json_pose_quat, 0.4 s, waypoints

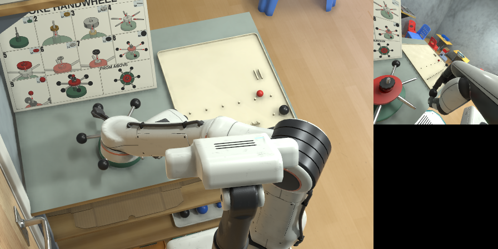R 399 121 1019, 7 -6 -100, 42 -91 8, 13, tips 22 42 176, 22 88 177, 10 64 89, -14 61 79, -31 59 72. Base. Camera -352 344 2333, 51 -19 -84, -30 -95 3
{"arm": {"position": [0.399, 0.121, 1.019], "rotation": [0.035, 0.976, 0.215, 0.030], "gripper": 0.013, "thumb": [0.022, 0.042, 0.176], "index": [0.022, 0.088, 0.177], "middle": [0.010, 0.064, 0.089], "ring": [-0.014, 0.061, 0.079], "little": [-0.031, 0.059, 0.072]}, "base": [0.000, 0.000, 0.000]}

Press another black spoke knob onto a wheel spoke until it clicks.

{"arm": {"position": [0.381, 0.169, 1.003], "rotation": [-0.006, 0.980, 0.194, 0.040], "gripper": 0.000, "thumb": [0.022, 0.050, 0.174], "index": [0.023, 0.080, 0.175], "little": [-0.030, 0.059, 0.073]}}
